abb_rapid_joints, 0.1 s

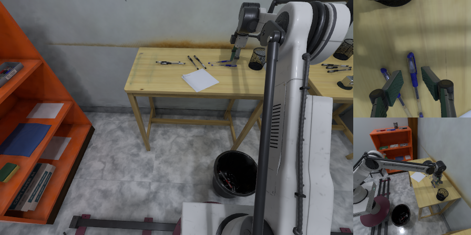R joints 6 57 106 0 90 -96, 896 -87 787, 0 0 -100, -100 -1 0, 32. Torso joints 130. Base. Camera 55 204 1299, 61 3 -79, 5 -100 0
MoveAbsJ [5.7,56.7,106.1,0.0,90.0,-96.3], vmax, fine, tool0;
g_MoveTo 32.0;
Set_torso [130.5];
Set_base [0.0,0.0,0.0];

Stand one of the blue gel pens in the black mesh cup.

MoveAbsJ [5.6,58.5,108.7,0.0,90.1,-96.2], vmax, fine, tool0;
Set_base [0.0,-0.2,0.0];
